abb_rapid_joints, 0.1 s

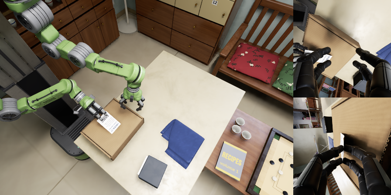R joints -63 -17 31 86 103 83 43, 449 107 123, 86 4 -50, -50 -2 -87, 0, tips 18 -2 145, 18 10 145, -18 7 146, -18 -5 146. L joints 9 7 75 20 61 -136 -104, 558 239 181, -6 -17 -98, 85 51 -14, 59, tips 18 40 147, 18 -35 147, -18 -36 147, -18 36 147. Torso joints 749. Base. Camera 904 -46 995, -33 40 -86, 80 61 -2
T_ROB_R: MoveAbsJ [-63.0,-17.4,30.5,85.6,102.7,82.8,42.7], vmax, fine, tool0;
T_ROB_R: g_MoveTo 0.0;
T_ROB_R: Set_thumb [18.2,-1.7,145.1];
T_ROB_R: Set_index [18.4,10.2,145.1];
T_ROB_R: Set_middle [-18.4,6.7,145.9];
T_ROB_R: Set_ring [-18.4,-5.0,146.0];
T_ROB_L: MoveAbsJ [9.4,7.3,74.5,20.5,60.6,-136.5,-104.1], vmax, fine, tool0;
T_ROB_L: g_MoveTo 58.9;
T_ROB_L: Set_thumb [18.4,39.8,146.5];
T_ROB_L: Set_index [18.4,-35.1,146.8];
T_ROB_L: Set_middle [-18.4,-35.9,146.8];
T_ROB_L: Set_ring [-18.4,36.0,146.7];
Set_torso [749.0];
Set_base [0.0,0.0,0.0];

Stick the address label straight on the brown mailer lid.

T_ROB_R: MoveAbsJ [-62.4,-17.0,30.5,85.3,103.2,82.2,42.6], vmax, fine, tool0;
T_ROB_R: Set_thumb [18.1,4.7,142.0];
T_ROB_R: Set_index [18.4,1.1,141.1];
T_ROB_R: Set_middle [-18.4,-6.0,139.8];
T_ROB_R: Set_ring [-18.4,7.9,139.9];
T_ROB_L: MoveAbsJ [5.3,13.4,69.5,16.7,60.8,-138.5,-106.4], vmax, fine, tool0;
T_ROB_L: g_MoveTo 49.9;
T_ROB_L: Set_thumb [18.4,34.8,146.5];
T_ROB_L: Set_index [18.4,-30.1,146.8];
T_ROB_L: Set_middle [-18.4,-30.9,146.8];
T_ROB_L: Set_ring [-18.4,31.0,146.7];
Set_base [0.1,-0.2,0.0];
